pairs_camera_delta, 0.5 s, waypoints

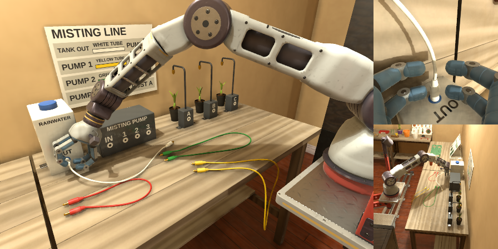R -371 128 691, -49 87 2, -63 -34 -70, 24, tips 18 -20 131, 18 20 130, -18 20 130, -18 -20 130. Base. Camera 443, -2 -91 -42

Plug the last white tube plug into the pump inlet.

position x=+77 y=-39 z=+14 rotation rx=+4.5 ry=+16.8 rz=-0.2 grip=-1 thumb thumb_x=+0 thumb_y=+0 thumb_z=+0 index index_x=+0 index_y=+0 index_z=+0 middle middle_x=+0 middle_y=+0 middle_z=+0 ring ring_x=+0 ring_y=+0 ring_z=+0 | base forward=+0 left=+0 turn_left=+0.0
